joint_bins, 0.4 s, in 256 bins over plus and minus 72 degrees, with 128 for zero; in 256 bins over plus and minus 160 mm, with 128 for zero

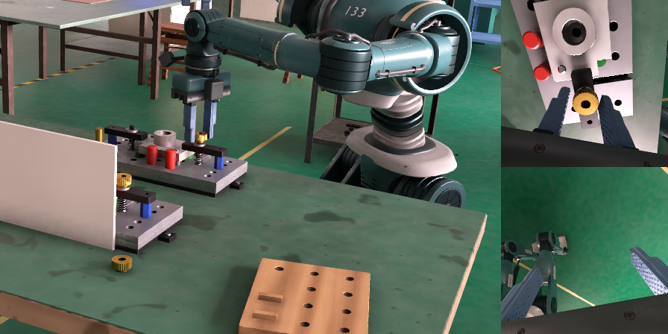R joints 40 101 -5 118 -64 116 -151, 269 -419 266, 0 0 -100, 0 -100 0, 110. L joints 91 26 -87 95 -89 93 -3, 464 75 93, -1 0 -100, -95 -32 1, 37. Torso joints 324. Base. Camera 1076 1418 539, -45 -83 -33, -89 45 8

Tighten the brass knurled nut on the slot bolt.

129 128 127 128 128 128 128 255 129 128 127 129 128 127 208 85 129 128 128 128
